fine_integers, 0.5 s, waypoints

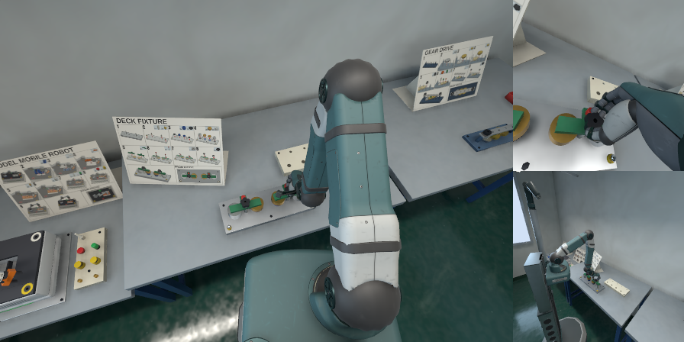R 452 60 112, 3 18 -98, 99 -14 1, 26, tips 14 25 124, 24 66 126, 6 66 125. Base. Head 2 58. Camera 9 175 947, 53 2 -85, 3 -100 0
45176,5962,11161,-22811,-19845,-2151,2608,1408,2505,12412,2398,6630,12560,612,6596,12455,0,0,0,322,10134

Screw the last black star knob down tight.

44986,5714,11089,-24274,-12679,-8107,1156,1856,4853,11664,2201,5347,12170,611,5710,12135,-4,0,4,322,10105
